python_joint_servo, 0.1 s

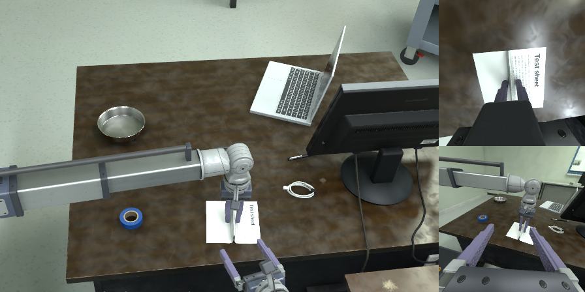R joints 3 201 201 75 -104 86, 804 17 190, -20 94 -26, 98 21 0, 80. L joints 6 178 206 0 -90 78, 831 246 13, 0 0 -100, 99 -12 0, 18. Torso joints 478. Camera 591 -715 1260, 14 70 -70, 99 -15 5
right.servo_j([0.048, 0.201, 0.201, 1.302, -1.820, 1.502])
right.gripper.move(0.080)
left.servo_j([0.097, 0.178, 0.206, -0.002, -1.571, 1.354])
left.gripper.move(0.018)
torso.move(0.478)

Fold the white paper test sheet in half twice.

right.servo_j([0.047, 0.201, 0.201, 1.300, -1.819, 1.502])
torso.move(0.480)
